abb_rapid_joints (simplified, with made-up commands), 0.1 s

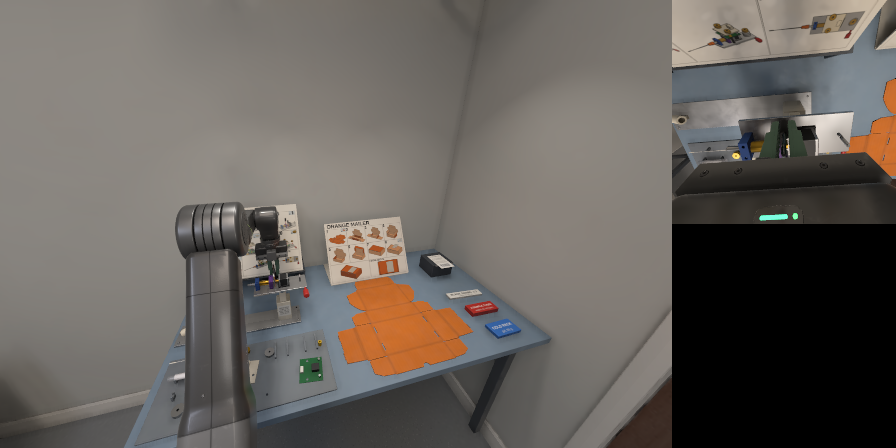R joints 25 48 53 0 79 0, 607 -325 195, 0 0 -100, -41 -91 0, 11. Torso joints 416. Camera -96 -60 707, 71 -58 -40, -63 -78 0
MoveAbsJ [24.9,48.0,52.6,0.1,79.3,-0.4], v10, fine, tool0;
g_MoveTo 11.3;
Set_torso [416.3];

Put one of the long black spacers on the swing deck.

MoveAbsJ [24.9,48.0,52.7,0.1,79.3,-0.4], v10, fine, tool0;
g_MoveTo 27.3;
